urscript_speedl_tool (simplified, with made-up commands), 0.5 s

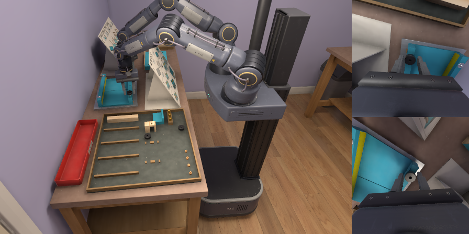R -284 638 1258, 0 100 0, 70 0 72, 37. L -247 637 1021, 0 100 0, -97 0 -24, 37. Base. Camera 713, 0 62 78, 100 0 0

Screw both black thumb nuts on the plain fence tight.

right: speedl(in_tool([0.002, 0.001, 0.000, 0.00, 0.02, -2.01]), a=5)
right: rq_move(169)
left: speedl(in_tool([0.000, -0.001, 0.000, 0.00, 0.00, -2.01]), a=5)
left: rq_move(169)
set_base([0.000, 0.000, 0.000])
